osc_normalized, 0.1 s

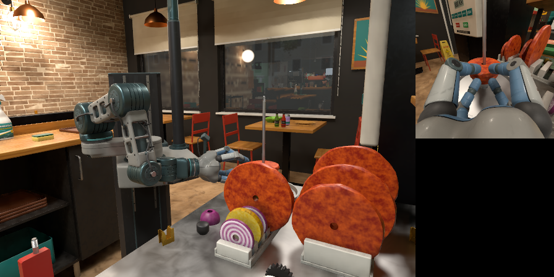R 303 298 118, 3 100 -6, 71 -6 -70, 29, tips 0 -23 154, 24 0 155, 0 25 156, -25 0 155. Base. Camera 1122 -96 382, -93 31 -19, 32 95 -3

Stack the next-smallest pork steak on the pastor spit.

[0.102, 0.010, 0.016, -0.123, -0.011, 0.063, 0.57, 0.000, -0.018, 0.012, 0.018, 0.000, 0.003, 0.000, 0.014, 0.004, -0.015, 0.000, 0.002, 0.000, 0.000, -0.001]
